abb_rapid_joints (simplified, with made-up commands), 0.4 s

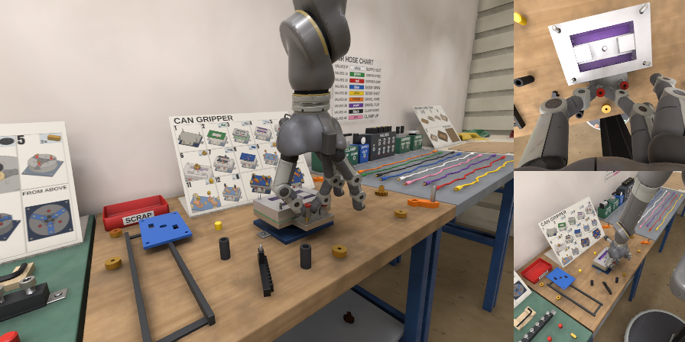R joints -33 33 -23 134 32 10 81, 472 53 78, 16 -9 -98, -23 -97 5, 8, tips 0 -15 175, 30 95 176, 0 16 177, -30 96 176. Torso joints 880. Base. Camera 153 340 241, 85 -48 -22, -50 -86 -6
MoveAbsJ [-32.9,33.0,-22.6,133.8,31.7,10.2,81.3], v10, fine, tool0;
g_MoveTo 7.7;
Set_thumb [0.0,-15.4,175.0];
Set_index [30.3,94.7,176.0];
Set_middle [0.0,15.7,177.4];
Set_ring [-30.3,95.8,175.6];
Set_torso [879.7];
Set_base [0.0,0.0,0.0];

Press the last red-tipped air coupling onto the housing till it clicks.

MoveAbsJ [-32.0,33.5,-21.6,133.6,32.2,9.4,81.1], v10, fine, tool0;
g_MoveTo 0.0;
Set_thumb [0.0,1.4,167.2];
Set_middle [0.0,-12.0,164.4];
Set_ring [-30.3,95.4,175.8];
